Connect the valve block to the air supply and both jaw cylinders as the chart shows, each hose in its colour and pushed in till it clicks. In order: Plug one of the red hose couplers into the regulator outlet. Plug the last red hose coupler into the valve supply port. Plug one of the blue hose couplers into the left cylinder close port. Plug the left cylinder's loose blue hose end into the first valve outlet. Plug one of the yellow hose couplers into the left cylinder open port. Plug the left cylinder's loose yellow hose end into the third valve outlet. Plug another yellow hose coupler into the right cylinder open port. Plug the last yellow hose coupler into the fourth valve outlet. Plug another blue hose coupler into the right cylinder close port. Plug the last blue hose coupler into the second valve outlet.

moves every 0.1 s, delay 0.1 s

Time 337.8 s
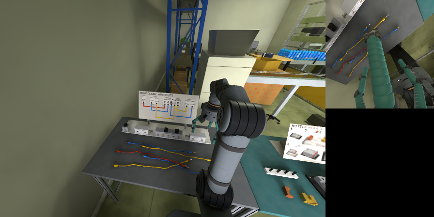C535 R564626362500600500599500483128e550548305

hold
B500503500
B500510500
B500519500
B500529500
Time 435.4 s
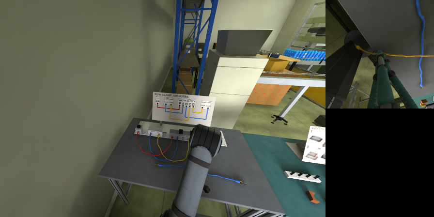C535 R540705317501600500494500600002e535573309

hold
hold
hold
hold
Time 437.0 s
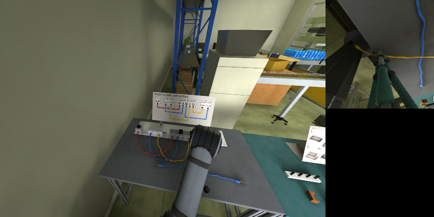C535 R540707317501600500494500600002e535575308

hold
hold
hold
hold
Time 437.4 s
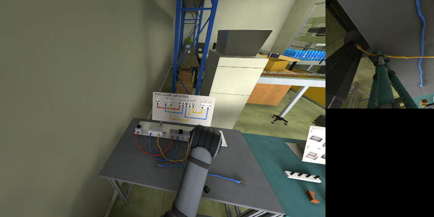C535 R540707317501600500494500600002e535575308

hold
R500497500500501500536
R501495500500503500500
R504496500500506500500
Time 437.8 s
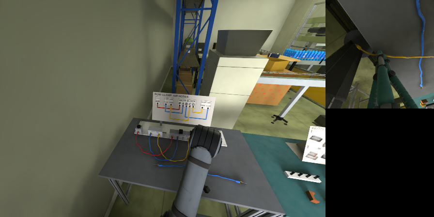C535 R540706317501600500494500600002e535574308

R507497500500507501500
R507498501500506501500
R506500502500504500500
R503503500
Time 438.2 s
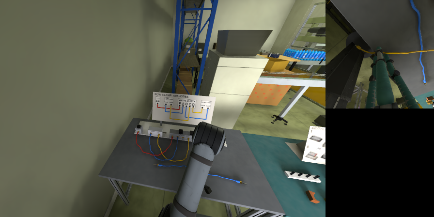C535 R543705317500600500503500600032e538573310

R501506499
R500510500
R500513501
R500510500
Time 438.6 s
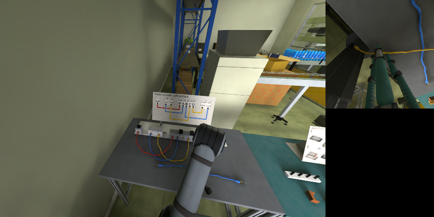C535 R544708317500600500505500600038e539575310

R500506500
R499505500500500500470
hold
hold
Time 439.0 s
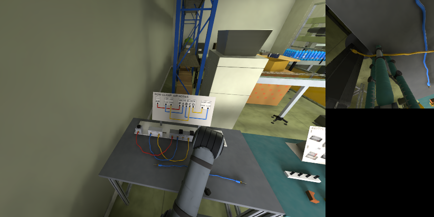C535 R544711317500600501505499600037e539578310

R500501500499500500500
hold
hold
hold
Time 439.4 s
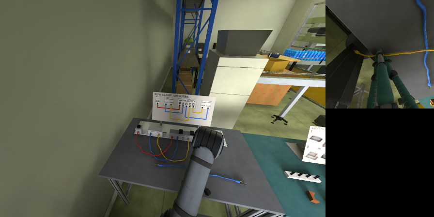C535 R543711317500600500505500600011e539579310

hold
R500500500
R500500500500500500497
hold
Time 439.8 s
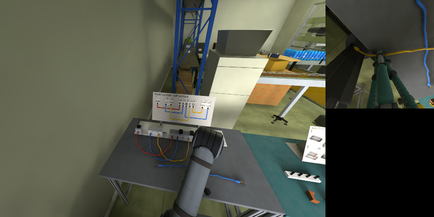C535 R543711317500600500505500600010e539579310

hold
hold
hold
hold
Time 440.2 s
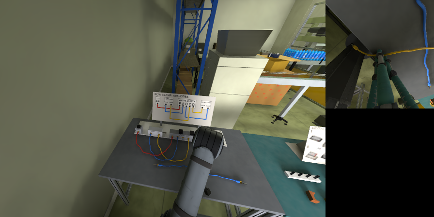C535 R543711317500600500505500600009e539579310

hold
hold
hold
hold
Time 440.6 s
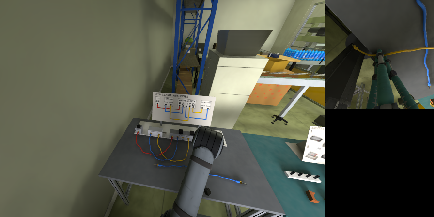C535 R543711317500600500505500600009e539579310

R500497500e497498495
R500492501e495493491
R499484502
R499476503
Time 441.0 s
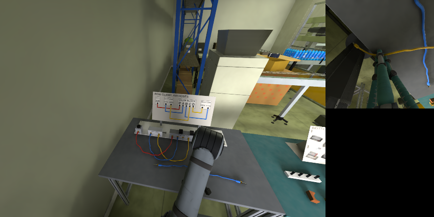C535 R543709317500600500505500600009e538577308

R499469504500504502500
R497466504499508504500
R495466507498514506500
R491468510497518508500
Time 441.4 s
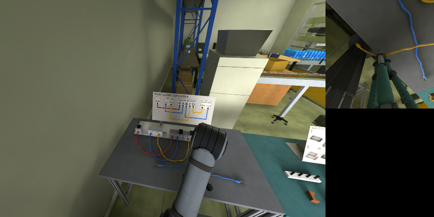C535 R543696319498600500511500599008e534567303

R486474517496520509500
R481482522496521509500
R478491525495522509500
R476498526494521509500
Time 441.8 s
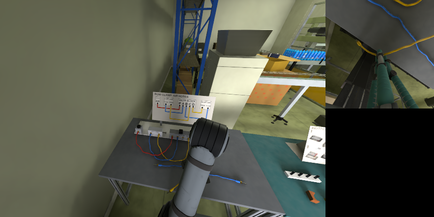C535 R537684326486599497539508592008e532561302

R475504527494521509500
R476507527494520508500
R480513525494518507500
R485520523495514506500
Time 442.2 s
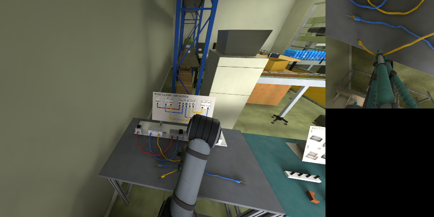C535 R526685337473596494563522574008e532565312

R494527518498509504500
R502531513
R508532506
R511530502
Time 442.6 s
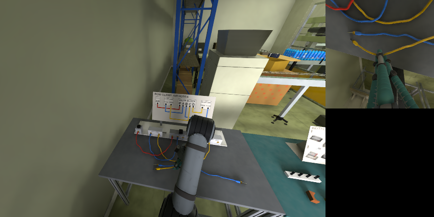C535 R523696345467594493571530564008e536576323

R511526501
R509520501e507517504
R505513500500500500500e504513502
R502507500
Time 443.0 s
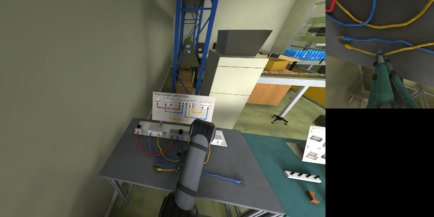C535 R527707346467594494571530564008e541585327

hold
hold
hold
hold
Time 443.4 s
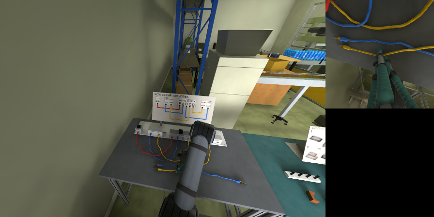C535 R528709346466594493571530564008e541587328

R501500498500499499500
R503500497500498500500
R505500495500496500500
R506500494500495500500
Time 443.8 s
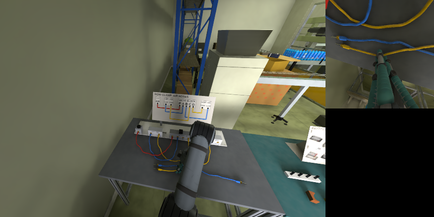C535 R528709345467594493570529565008e542587327

R504500495500495500500
R503499496500496500517
hold
hold
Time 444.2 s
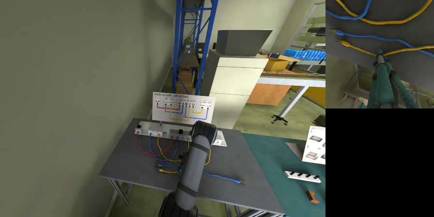C535 R530709343467594491566529570009e543587327

hold
hold
hold
R501500500
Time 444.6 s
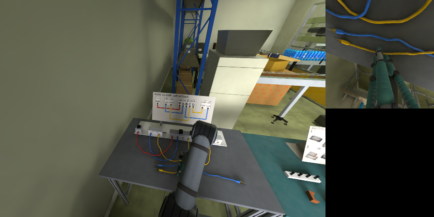C535 R530709343468594491565529570025e543587327

R503493501
R503483502500500500520
R494473502500502498500
R483469502500503496500
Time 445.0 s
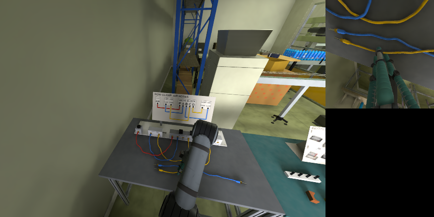C535 R531705344468594491565529570025e543584326

R469477501500505492500
R459489501500508489500
R454495501500509488500
R453495502501510488500
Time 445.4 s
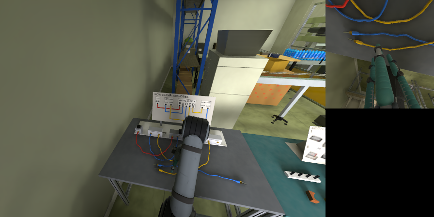C535 R519696344478597494574521564045e527573320

R458495501502510488500
R464496499502509489500
R475498499502507492500
R486499501502505495500
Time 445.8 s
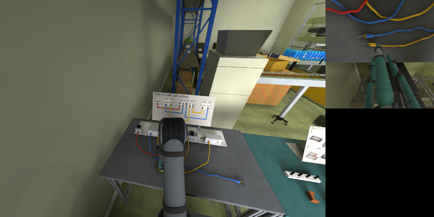C535 R501694344495600498585505553045e506570315

R494500501501503497500
hold
hold
hold
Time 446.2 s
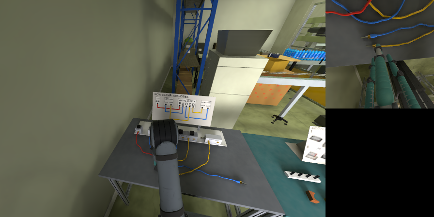C535 R497694345501600500587499549045e501571313

hold
hold
hold
hold
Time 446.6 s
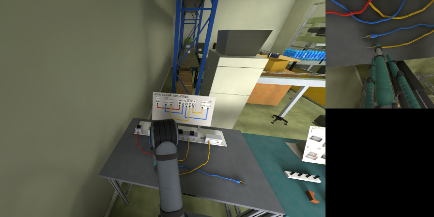C535 R497694345501600500587499549045e501571313

hold
R501505497500505500500
R502512494500510500500
R502520491500515500500e499515502
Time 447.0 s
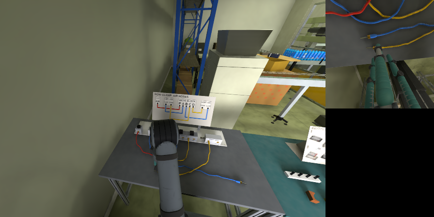C535 R497694344501600500588499547045e501571313

R501526491500517501500
R501528493501512500500
R501525496500506500500
R501517498500502500500
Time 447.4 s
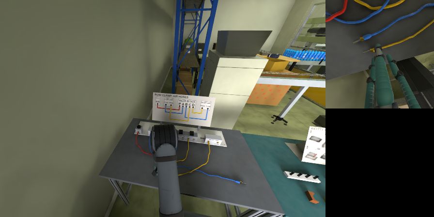C535 R498706341500600500596500527045e501579316

R501510499500500500468
hold
hold
hold
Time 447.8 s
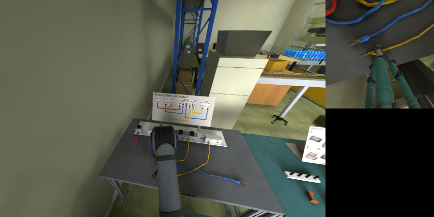C535 R498711340500600499597500525039e501583318

hold
hold
hold
hold
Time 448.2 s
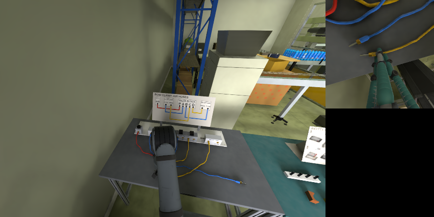C535 R498711340500600499597500525017e501583318

R500500500500500500494
hold
hold
hold
hold
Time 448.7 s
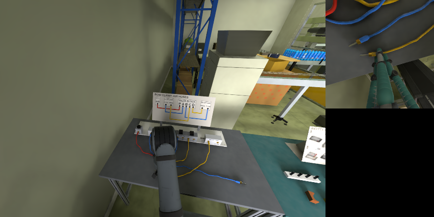C535 R498711340500600499597500525016e501583317

R500500500500500500514
R500500500500500500512
hold
hold
hold
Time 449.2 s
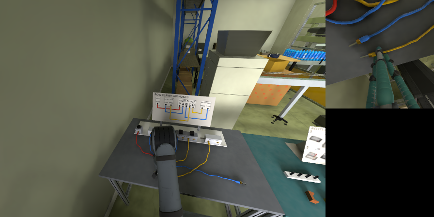C535 R498711340500600499597500525029e501583317

hold
R498500501
R496501503
R496501503500500500484
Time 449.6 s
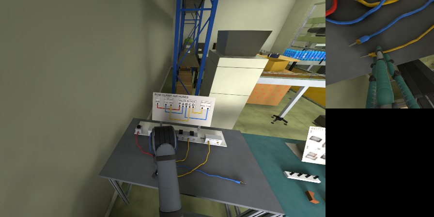C535 R498711340500600499597500525029e501583318

R498500501
hold
hold
hold
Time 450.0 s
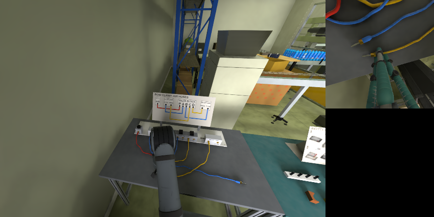C535 R497711341500600499597500525020e500583318

hold
R500500500500500500492
hold
hold
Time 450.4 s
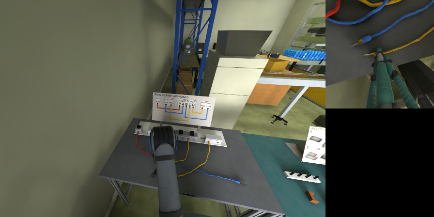C535 R497711341500600499597500525018e500583318

hold
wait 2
R500492500
R502483502500501500500
R511471508500505500500
